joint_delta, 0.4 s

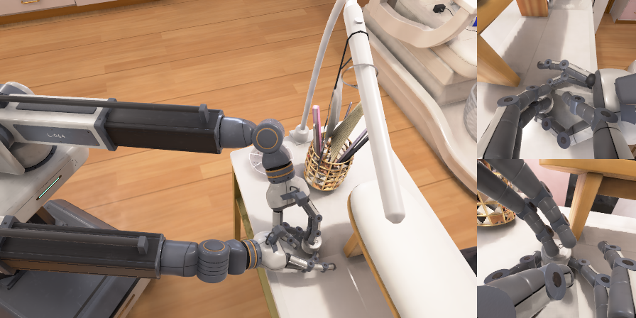R joints -25 85 264 51 -25 24, 825 287 20, 65 67 -35, 75 -64 17, 59, tips 0 -29 145, 12 71 147, -12 22 147. L joints 18 96 227 37 -69 25, 804 271 57, 58 -41 -70, -64 -76 -8, 16, tips 0 17 145, 12 -16 146, -12 -15 146. Torso joints 427. Camera 820 -63 766, -28 53 -80, 88 47 0

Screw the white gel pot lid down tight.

R500500500501500500485t500511497i500500500m500485495 L512499507505493490501t500500500i500500500m500499501
